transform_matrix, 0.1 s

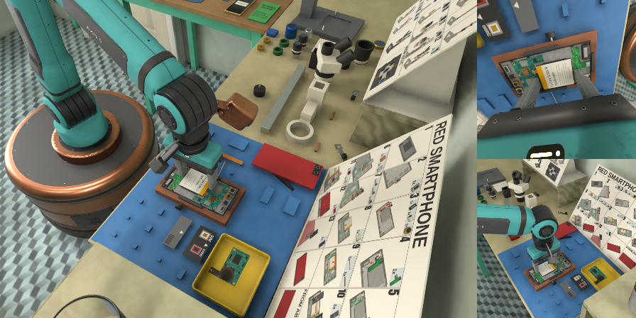R 727 -123 39, 0 1 -100, -100 -6 0, 67. Camera 1005 -427 639, -30 53 -80, 86 52 2
matrix: 0.064 -0.998 -0.002 0.727 -0.998 -0.064 0.005 -0.123 -0.006 0.002 -1.000 0.039; gripper: 0.067

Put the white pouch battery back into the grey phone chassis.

matrix: 0.064 -0.998 -0.001 0.718 -0.998 -0.064 0.005 -0.123 -0.005 0.001 -1.000 0.045
